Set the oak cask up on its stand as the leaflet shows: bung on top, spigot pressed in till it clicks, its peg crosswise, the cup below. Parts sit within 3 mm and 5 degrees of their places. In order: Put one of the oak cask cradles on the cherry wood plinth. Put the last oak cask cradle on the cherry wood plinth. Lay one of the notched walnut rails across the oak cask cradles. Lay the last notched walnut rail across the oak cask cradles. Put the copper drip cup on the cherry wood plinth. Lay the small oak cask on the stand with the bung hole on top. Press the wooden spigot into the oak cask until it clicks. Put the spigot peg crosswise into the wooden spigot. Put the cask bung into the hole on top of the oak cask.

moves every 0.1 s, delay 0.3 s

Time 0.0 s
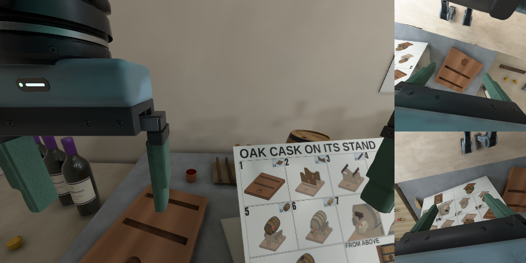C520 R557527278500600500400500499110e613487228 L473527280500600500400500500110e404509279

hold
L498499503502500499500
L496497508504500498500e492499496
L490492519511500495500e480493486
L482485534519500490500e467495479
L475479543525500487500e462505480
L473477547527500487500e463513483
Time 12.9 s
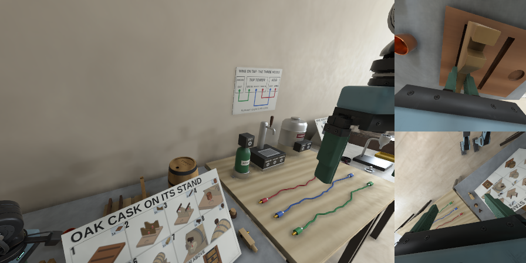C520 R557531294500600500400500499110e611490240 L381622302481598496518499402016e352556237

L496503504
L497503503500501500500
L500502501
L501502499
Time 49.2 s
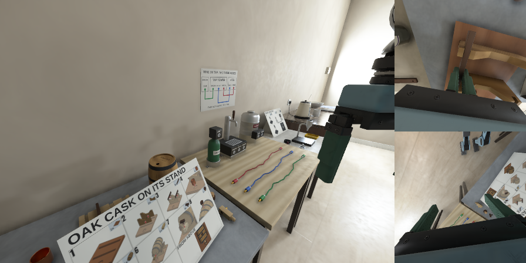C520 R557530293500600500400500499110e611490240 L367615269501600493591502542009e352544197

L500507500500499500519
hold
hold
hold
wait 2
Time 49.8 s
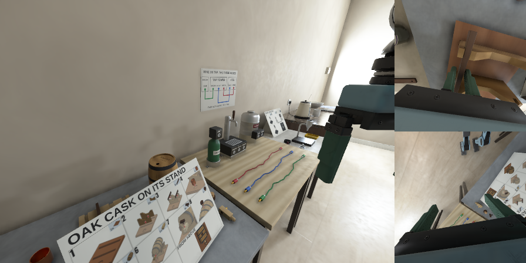C520 R557530293500600500400500499110e611490240 L368616268501600492590502543027e353544197

hold
L499494501
L500487502500500500504
L502477511
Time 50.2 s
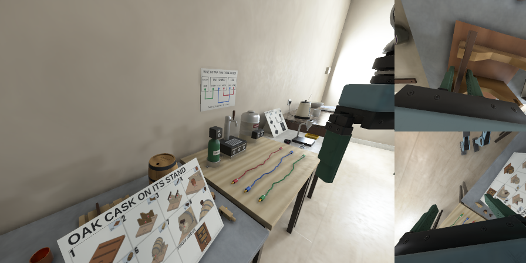C520 R557530293500600500400500499110e611490240 L367616268501600493590502543028e352544197

L505471523500499500500
L509481538500497500500
L513495549501496501500
L515504553501496501500
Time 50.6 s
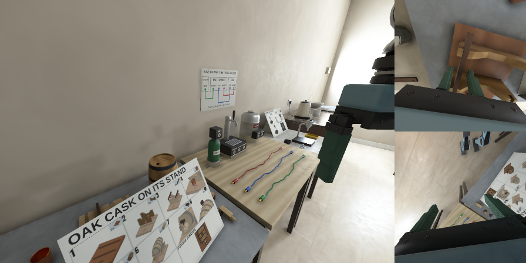C520 R557530293500600500400500499110e611490240 L368611270501600493590502543032e352545198

L515505555501496501500
L515505554501496501500
L516505554501495501500e509509555
L515505554501495501500e513507553
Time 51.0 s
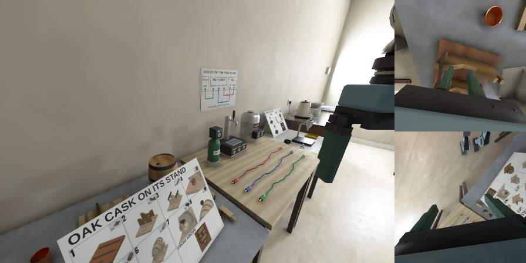C520 R557530293500600500400500499110e611490240 L372606287501600494588502547032e350549218

L515504556502496501500
L515507554502496501500
L515506555502496501500
L515505555502496501500
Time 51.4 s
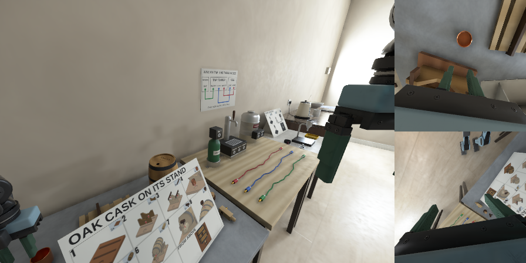C520 R557530293500600500400500499110e611490240 L379609310500600495585503553032e353554242

L515506555502496501500
L515509555502495501500
L514514551502496501500
L509521537502497501500
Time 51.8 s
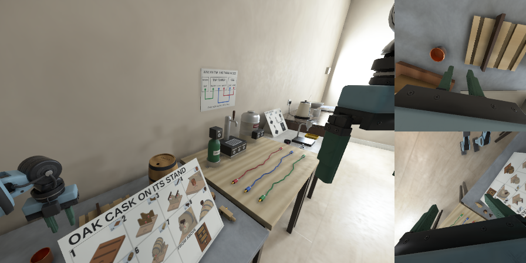C520 R557530293500600500400500499110e611490240 L387612336500600497581502559032e364558264

L504525520
L499518507
L499508501
hold
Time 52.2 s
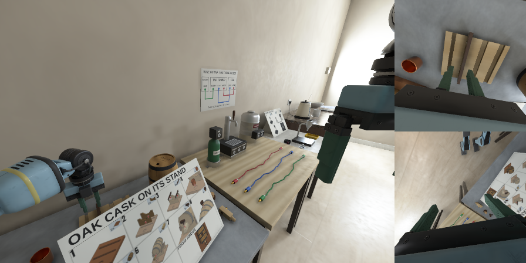C520 R557530293500600500400500499110e611490240 L394618356499600498577502563032e379561281

hold
L501504499
L503509498
L503518498
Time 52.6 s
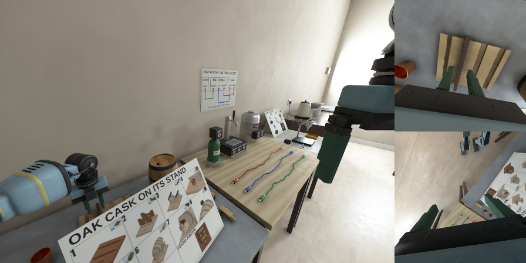C520 R557530293500600500400500499110e612490240 L394623358499600498577502564032e382563282

L503525498
L502525499
L500519500500499500468
L499511500
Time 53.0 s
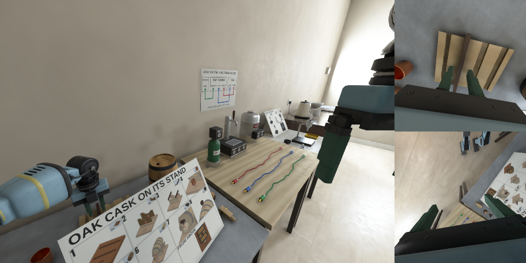C520 R557530293500600500400500499110e611490240 L395627358499600498577502564032e382565282

hold
hold
L500499500
L500498500
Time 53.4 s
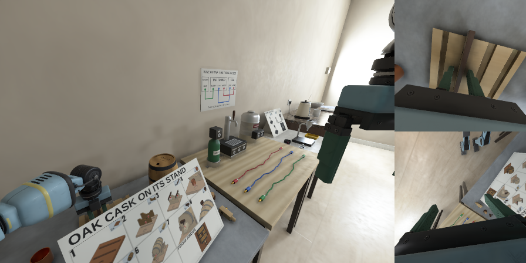C520 R557530293500600500400500499110e611490240 L395635357499600498577502564032e383568282

L500497500
L500492500e498493500
L500485500
L500478500
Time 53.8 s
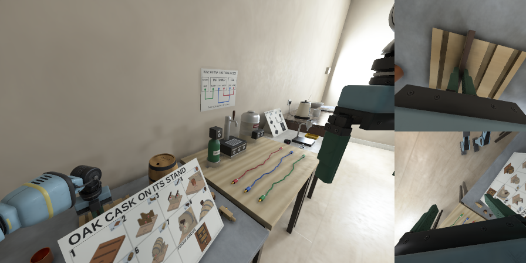C520 R557530293500600500400500499110e611490240 L395635357499600498577502564009e383568282

L501476499
L500483500
L500494500
hold
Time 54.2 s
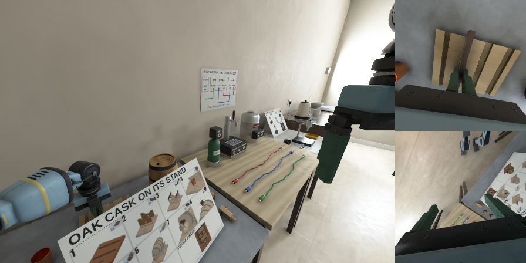C520 R557530293500600500400500499110e611490240 L395629357499600499577502564009e381565282

hold
L501497496500501500500
L502492489
L503483476500502500500
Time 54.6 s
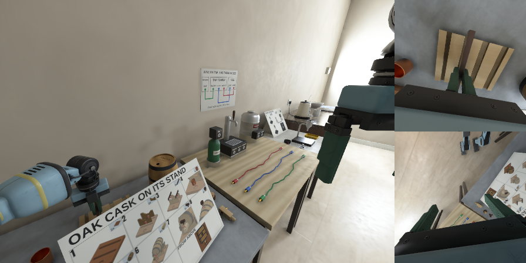C520 R557530293500600500400500499110e611490240 L395625357499600498577502564009e381563282

L505476464499504499500
L507472456499505499500
L508471453499505499500
L508472452498504499500
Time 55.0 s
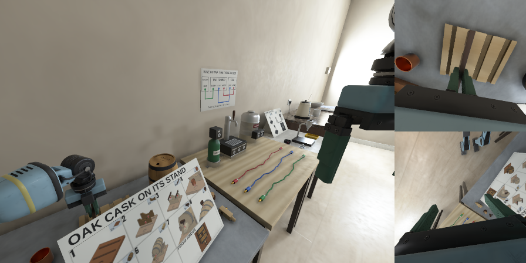C520 R557530293500600500400500499110e611490240 L396619350498600499578502562009e376562277

L507472451498504499500
L507474450498505500500
L508477449499506500500
L508482448499506499500
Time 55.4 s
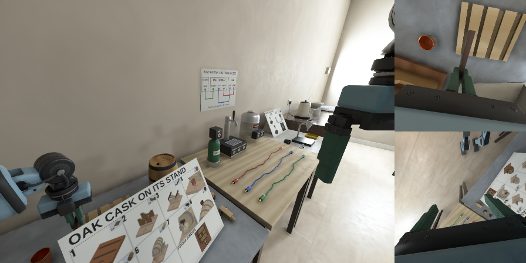C520 R557530293500600500400500499110e611490240 L399607331499600499582502557009e364558264

L508486447498505499500
L508490445498505499500
L508496445499505499500
L508509451499505499500
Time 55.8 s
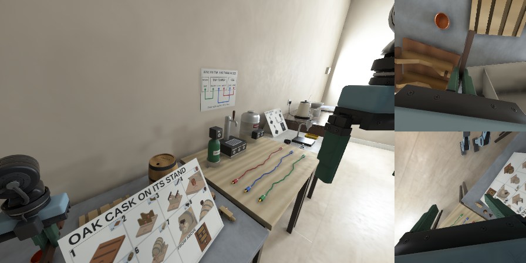C520 R557530293500600500400500499110e611490240 L402597310499600499587501550009e356554250

L507521459498504500500
L504524477
L501521493500501499500
L500513499
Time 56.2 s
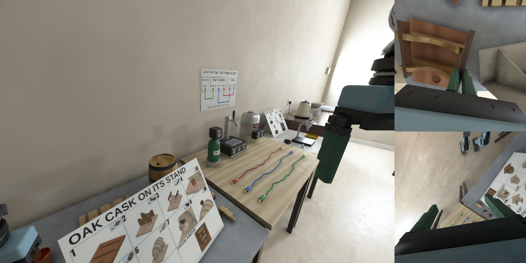C520 R557530293500600500400500499110e611490240 L405598288499600498590501544009e351552235

L500504500500500500500
hold
hold
L499499502
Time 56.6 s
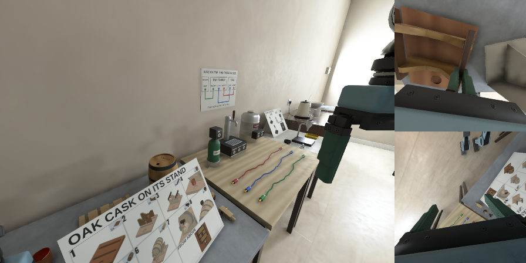C520 R557530293500600500400500499110e611490240 L406606284500600498591501542009e351552230

L498498503501500500500
L498497504501500501500
L498497504501500501500
hold
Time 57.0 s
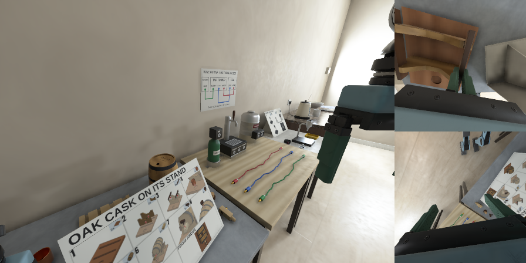C520 R557530293500600500400500499110e611490240 L405605285499600497591502542009e351552230

hold
hold
L501503500502500497500
L501506499503500495500
